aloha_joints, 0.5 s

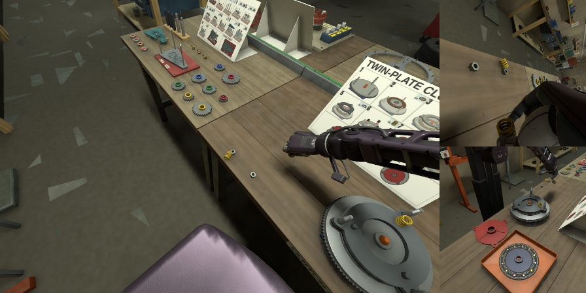R joints 106 -1 -140 84 12 19 54, 478 144 949, 32 19 -93, -48 87 1, 9, tips 12 25 104, 13 56 105, 6 37 54, -8 35 48, -18 34 44. Torso joints 719. Base. Head 50 55. Camera 98 54 1429, 37 44 -82, 77 -64 0
[1.842, -0.024, -2.436, 1.458, 0.208, 0.333, 0.944, 0.12, 0.012, 0.025, 0.104, 0.013, 0.056, 0.105, 0.006, 0.037, 0.054, -0.008, 0.035, 0.048, -0.018, 0.034, 0.044, 0.719, 0.000, 0.000, 0.000, 0.872, 0.959]

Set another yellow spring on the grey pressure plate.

[1.965, -0.034, -2.489, 1.462, 0.158, 0.437, 1.403, 0.00, 0.013, 0.031, 0.103, 0.014, 0.049, 0.103, 0.005, 0.037, 0.054, -0.008, 0.035, 0.048, -0.018, 0.033, 0.045, 0.719, 0.000, 0.000, 0.000, 0.872, 0.958]
